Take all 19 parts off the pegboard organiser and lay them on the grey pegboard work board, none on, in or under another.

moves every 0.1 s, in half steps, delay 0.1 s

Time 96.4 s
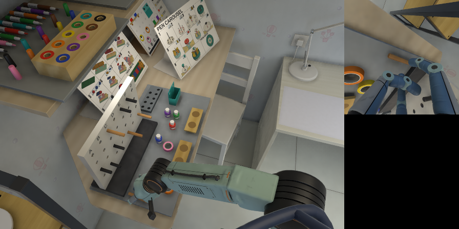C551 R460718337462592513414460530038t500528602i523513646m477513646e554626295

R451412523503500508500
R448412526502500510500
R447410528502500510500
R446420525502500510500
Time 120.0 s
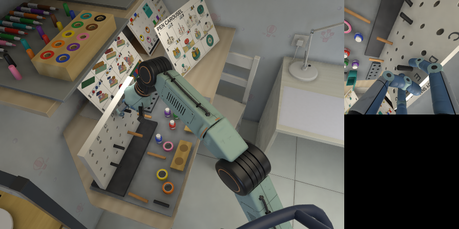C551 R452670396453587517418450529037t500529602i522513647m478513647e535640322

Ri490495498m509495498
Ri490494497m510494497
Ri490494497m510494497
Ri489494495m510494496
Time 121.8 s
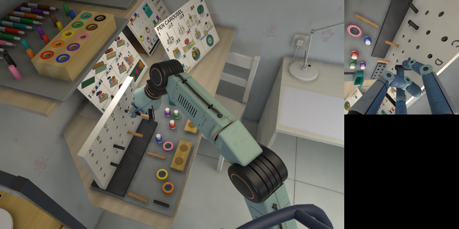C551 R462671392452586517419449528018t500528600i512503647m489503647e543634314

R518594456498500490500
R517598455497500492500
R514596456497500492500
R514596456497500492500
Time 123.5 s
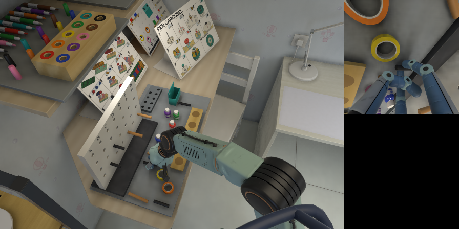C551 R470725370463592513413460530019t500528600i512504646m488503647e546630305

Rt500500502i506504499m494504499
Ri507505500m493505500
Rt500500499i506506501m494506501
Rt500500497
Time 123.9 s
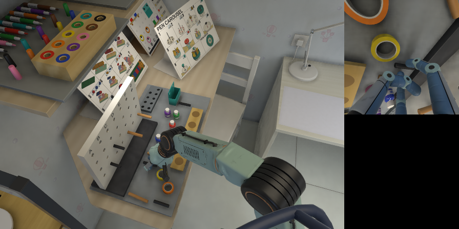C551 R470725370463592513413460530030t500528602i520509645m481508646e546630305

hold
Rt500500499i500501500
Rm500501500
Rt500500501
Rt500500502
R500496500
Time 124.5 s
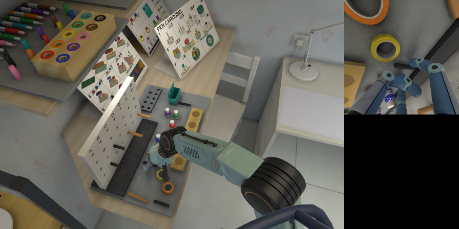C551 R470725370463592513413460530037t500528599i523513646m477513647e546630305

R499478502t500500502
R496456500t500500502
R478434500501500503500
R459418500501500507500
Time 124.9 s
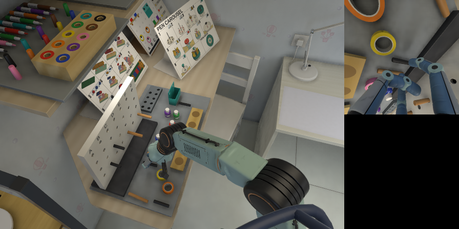C551 R469718370462592514413460530037t500528602i523513646m477513647e547629303

R448412500503500508500
R444412499502500510500
R442410498502500510500
R442418500502498510500
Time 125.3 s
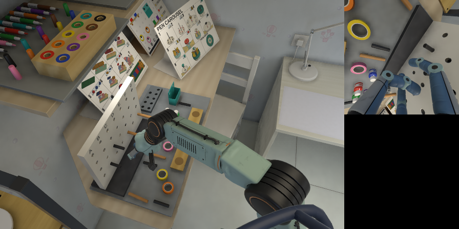C551 R458699370457589516416454530037t500528603i523513646m477513647e547629302

R442458504501498507500
R447500508502500505500
R459524509
R476528505
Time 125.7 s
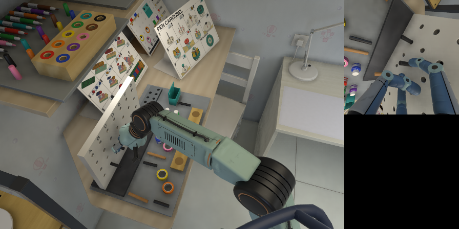C551 R446692372453587517418450528038t500528602i523513646m477513647e542631306

R490518502499500502500
R497506501
hold
hold
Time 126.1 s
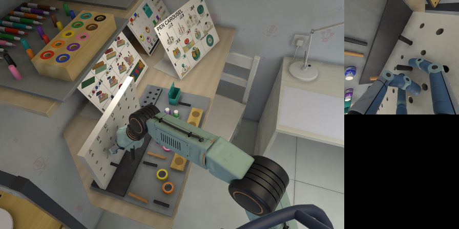C551 R444695372453586517418450528037t500528603i523513646m477513647e540633307

Ri494497501m506496501
Rm507496501
Ri493496501m507496500
Ri492495499m509495498
Ri491495498m510494497
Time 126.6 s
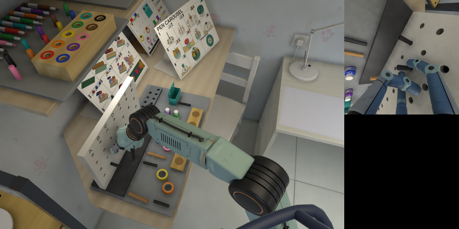C551 R444695372452586517418450528029t500528603i518510647m483510648e540633307

Ri490494497m510494497
Ri490494497m510495497
Ri489495496m511495496
hold
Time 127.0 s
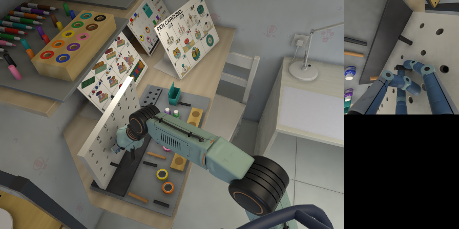C551 R444695372452586517418450528020t500528602i513506647m489505647e540633307

Ri490497495m510497495
Rt500500498
Rt500500497
hold
R500498500
R502496501
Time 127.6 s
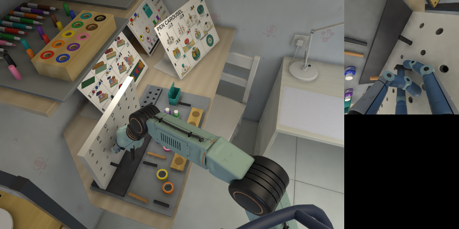C551 R444695372452586517418450528019t500528600i513505647m490504647e540633307

R515496495
R531498489
R548500483
R559508479501500498500
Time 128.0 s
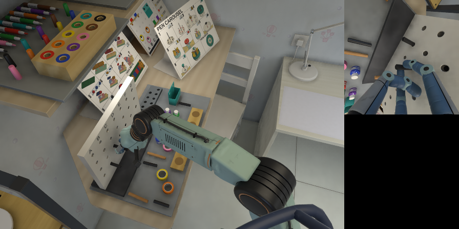C551 R448694371452586517418450528018t500528600i513504647m490503646e543631305

R559536473499500493500
R554568468496500490500
R546584467495500487500
R540586467495500485500
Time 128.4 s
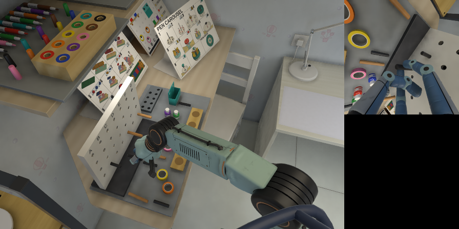C551 R461705364457589515416454529018t500528600i513504647m490503646e550627299

R528580475498500490500
R517574485498500495500
R507554494
R503536499499500497500
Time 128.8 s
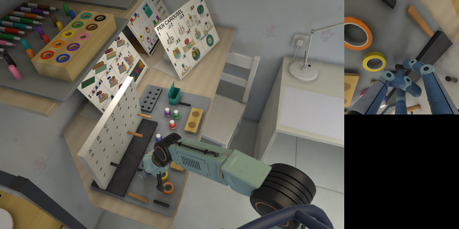C551 R466722359462592513414460530018t500528600i513504647m490503646e549628300

R500516500
hold
hold
hold
Rt500499499i506504499m494504499
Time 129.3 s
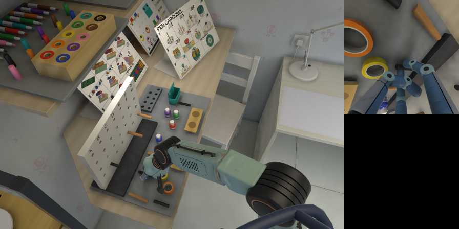C551 R466725359463592513413461530018t500528600i513504647m490503646e548628301

hold
Ri506504499m494504499
Rt500500501i507504499m494504499
Rt500501502i507505501m492506501
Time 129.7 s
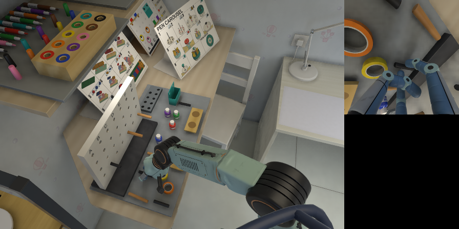C551 R466725359463592513413461530026t500527599i518508646m484506645e548628301

Ri505505501m493506502
Rt500501502i502503501
Rt500501502
Ri500501500
hold
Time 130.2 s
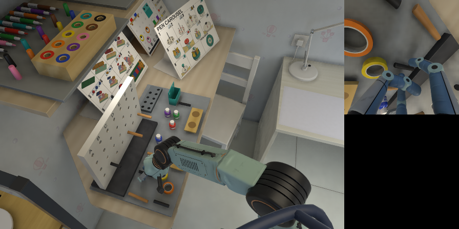C551 R466725359463592513413461530038t500529602i523513646m477513647e548628301

hold
R500482500
R496464500
R478448500501500503500
R460438498501500507500
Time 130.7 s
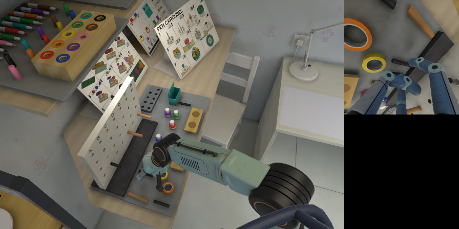C551 R465720359463592513413460530038t500529602i523513646m477513647e549628300

R445434497502500510500
R438436498504500510500
R432440498504500510500
R432454498502500510500
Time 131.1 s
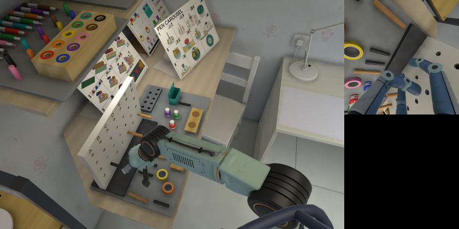C551 R453705359457589516416454529038t500529602i523513646m477513647e548628300

R443488502503500508500
R458524507
R473532508
R482528506499500502500
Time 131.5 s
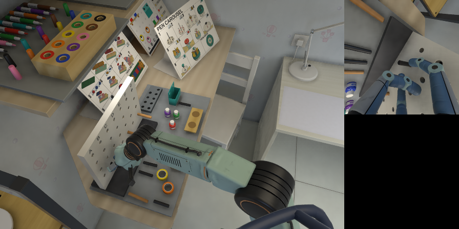C551 R441705360454587517418451529038t500529602i523513646m477513647e542631303

R492516503
hold
R500500500
hold
Ri493496501m507496501
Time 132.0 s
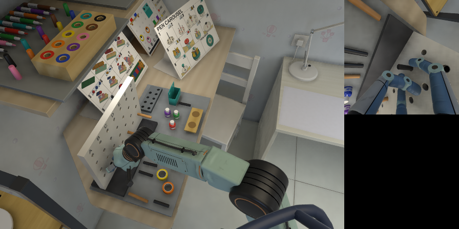C551 R440708361453587517418450529038t500529602i523513646m477513647e539632305

Ri494497501m507497501
Ri493496501m508496500
Ri491495499m510495498
Ri491495498m510494497
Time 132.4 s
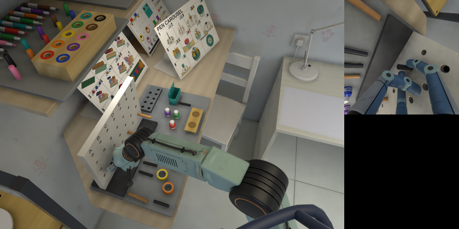C551 R440708361453587517418450529028t500529602i517510648m484509647e539632305

Ri490494497m510494497
Ri489494495m510494496
Ri489494495m511495495
Ri489495495
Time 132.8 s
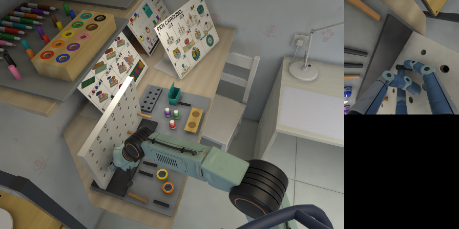C551 R440707361453586517418450529020t500529602i513506647m490504646e539632305

Ri489496495m510497496
Rt500499498m509497496
Rt500499497
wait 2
R500498500
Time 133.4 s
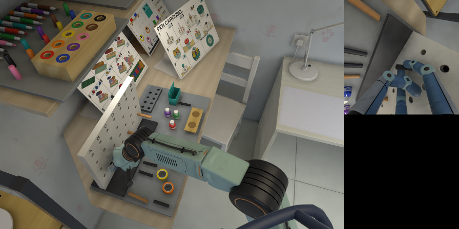C551 R440707361453586517418450529019t500528600i513505647m490504646e539632305

R501496498
R513496495
R527498492
R540498488
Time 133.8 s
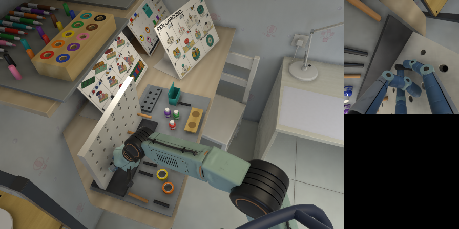C551 R441707360453587517418450529018t500528600i513504647m490502646e540631304

R547502485
R557514476498500495500
R563528468498500490500
R561540463495500485500
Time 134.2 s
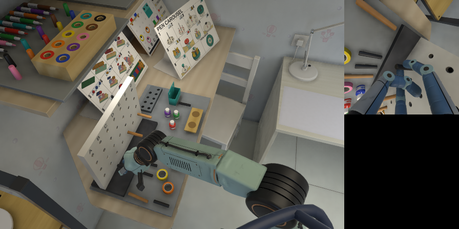C551 R451708356454587516418451529018t500528599i513504647m490502646e548628299

R554550464494500484500
R534554475496500490500
R516552487499500493500
R506542496
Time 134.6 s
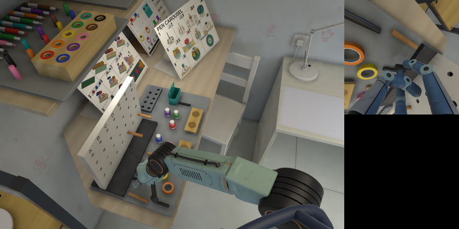C551 R462719349461591514414459530018t500528599i513504647m490502646e552626297

R502528501
R500512500
R500504500
hold
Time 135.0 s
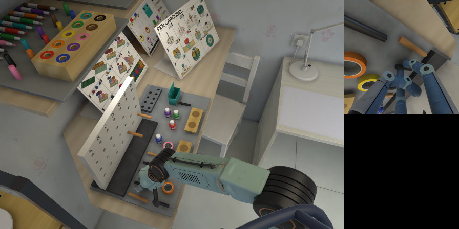C551 R463725348463592513413461530018t500528600i513504647m490502646e550627298

hold
Ri506504500m494504500
Ri506504499
Ri506504499m494504499
Rt500500501i506504499m494504499
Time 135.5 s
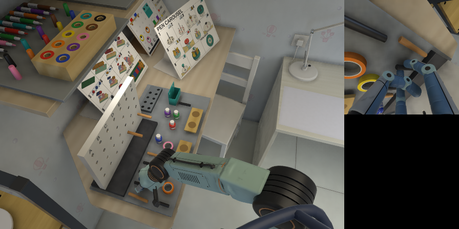C551 R463725348463592513413461530023t500528599i516506647m487504646e550627298

Rt500500502i507506501m494506500
Ri505505501m492507501
Rt500501502m495506502
Ri500501500m497503501
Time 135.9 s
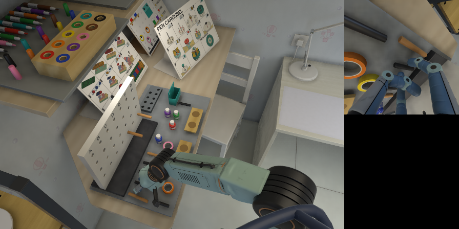C551 R463725348463592513413461530034t500528601i523512647m480510646e550627298

hold
hold
R501478503
R502456510
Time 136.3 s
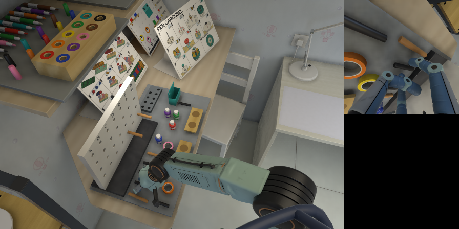C551 R463725349463592513413461530038t500529602i523513647m477513647e550627298

R514446538500500504500
R524446568501500507500
R524448588501500507500
R513454594503500508500
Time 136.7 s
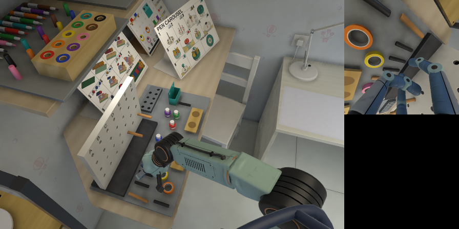C551 R467713359460590514415457530038t500529602i523513647m477513647e553626297

R494458597504500506500
R480460596504500506500
R466462597503500508500
R460470592
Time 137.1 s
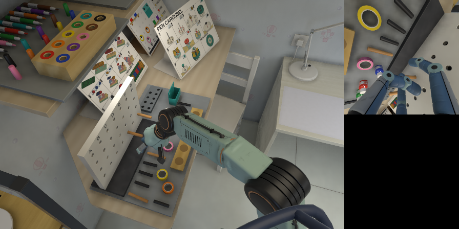C551 R465703380455588515417453529038t500529602i523513647m477513647e548629304

R457498573502502505500
R459526548
R469536524
R476534510
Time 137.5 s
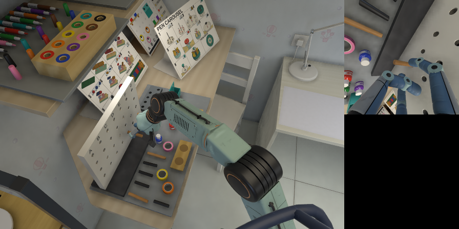C551 R456704395453587516418450529038t500529602i523513647m477513647e539636316

R488518504
R498506499
R501502498
hold
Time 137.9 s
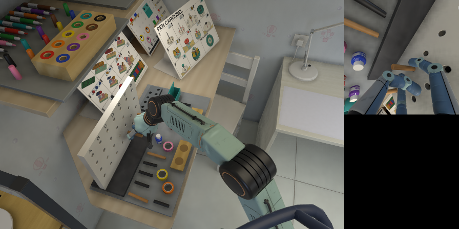C551 R454708395453587517418450529038t500529602i523513647m477513647e537638318

Ri493496501m507496501
hold
Ri493496500m508496500
Ri490495498m510495498
Ri490495497m510495497
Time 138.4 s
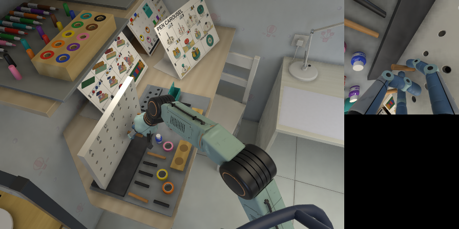C551 R454708395453586517418450529029t500529602i517509648m483509648e537638318

Ri490495497m510494497
Ri490494496m510494496
Ri489495496m511495496
Ri489497496m510497496
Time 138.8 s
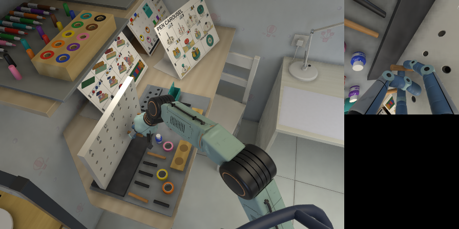C551 R454708395453586517418450529020t500529602i512505647m489505647e537638318

Rt500499499
Rt500499498
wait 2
R499496502
R502492501
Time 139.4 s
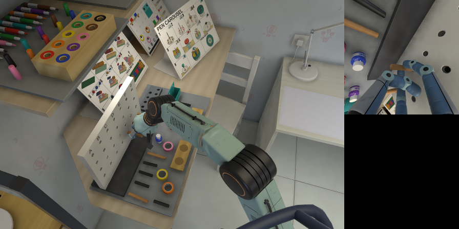C551 R454707395453586517418450529019t500528600i512505647m489504647e537638318

R515494495
R531498489
R548498488
R561498495501500498500
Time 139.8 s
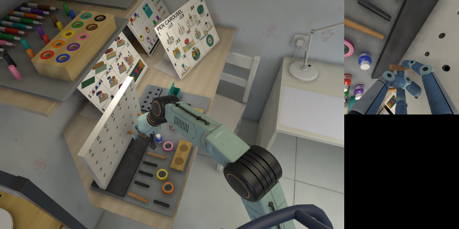C551 R459707394452586517419450529019t500528600i512504647m489504647e539636316

R563496526499500493500
R568498556496500488500
R577514554495500487500
R589530535496500490500
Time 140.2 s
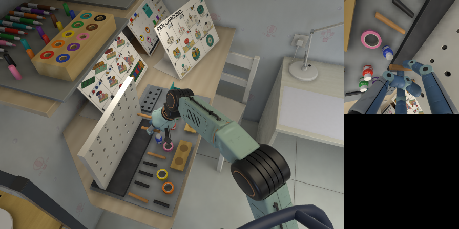C551 R474706400457589515416455529019t500528600i512504647m489504647e543635316

R596540518499500493500
R592544512499500493500
R566552508
R539556505
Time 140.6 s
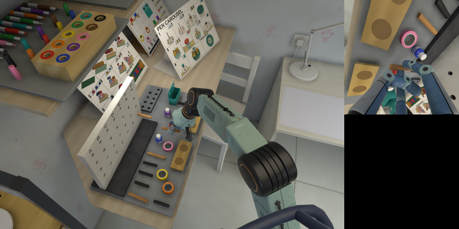C551 R494716404462591513414459530018t500528600i512504647m489503647e547634318

R519548501
R504532500
R500518500
hold
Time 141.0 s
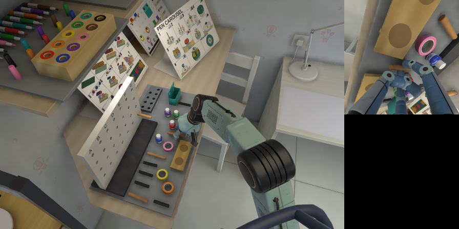C551 R497725404462592513413460530018t500528600i512504647m489503647e547635320

hold
hold
Rt500500501i506504499m494504499
Rt500500502
Ri506504499m494504499
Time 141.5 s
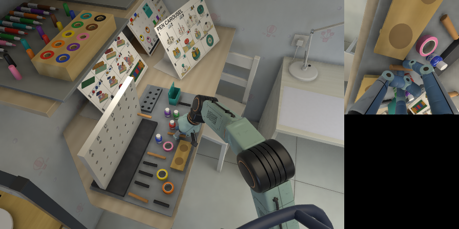C551 R497725404462592513413460530021t500528601i513505646m487505646e547635320

Rt500500498i507504500m493504500
Ri508506501m492506501
Ri505505501m494505501
hold
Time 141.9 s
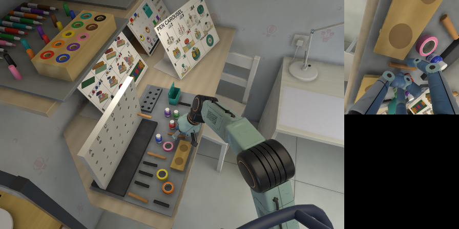C551 R497725404462592513413460530034t500528600i522511646m479510646e547635320

Rm499502500
Rt500500501
hold
Rt500500502
hold
R500496500t500500502
R500482500
R497464501
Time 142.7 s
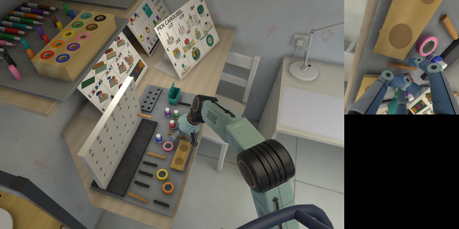C551 R497725404462592513413460530037t500528602i523513647m477513647e547635320

R486446503
R472438510
R448448520501500503500
R428462528502500505500
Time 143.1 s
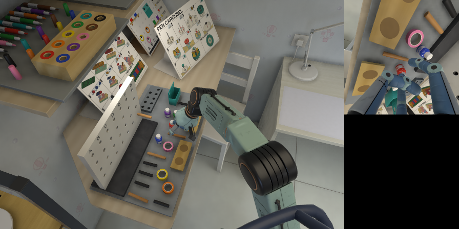C551 R494714405463592514413460530037t500528603i523513647m477513647e547634319

R418468531501500507500
R420470532502500510500
R424462531504500512500
R431462530504500512500
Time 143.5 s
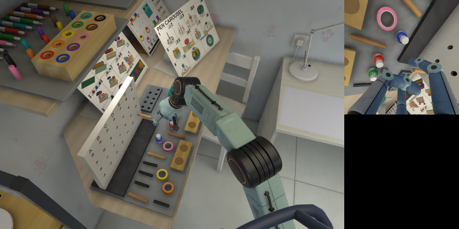C551 R477706412458590515415456530037t500528602i523513647m477513647e541640326

R444490525504500510500
R458526517
R472536510
R484528506
